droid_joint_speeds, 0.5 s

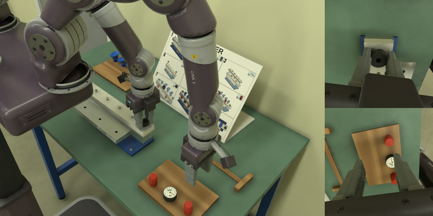R joints 64 34 39 95 0 11 -154, 210 -495 173, 0 0 -100, -100 0 0, 50. L joints -63 52 41 54 0 33 -35, 268 -224 139, 0 0 -100, -99 15 0, 28. Torso joints 940. Base. Camera -219 -786 838, 54 53 -65, 70 -71 0

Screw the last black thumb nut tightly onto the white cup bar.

[0.00, 0.00, 0.00, 0.00, 0.00, 0.00, 0.00, 0.47, 0.00, 0.01, -0.02, 0.02, 0.00, -0.01, -2.00, 0.76, 0.000, 0.000, 0.000, 0.000]
